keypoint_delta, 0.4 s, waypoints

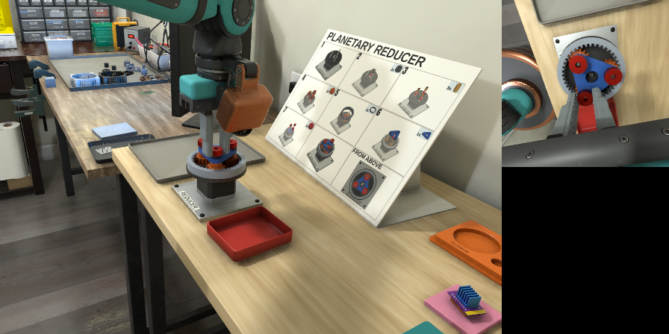R -44 280 652, 0 100 0, 84 0 55, 22. Camera 394, 2 43 90, 100 -5 0

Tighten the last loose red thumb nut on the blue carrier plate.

R500500500516500531483500470
